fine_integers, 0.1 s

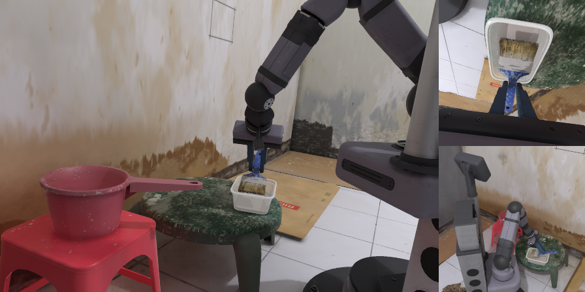R 399 234 302, 53 -29 -80, 49 87 0, 21. Camera -481 641 563, 93 -30 -21, -29 -95 9
39914,23400,30215,6282,24226,-2106,2097

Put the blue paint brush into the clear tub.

39922,23417,27787,6332,24218,-2121,0
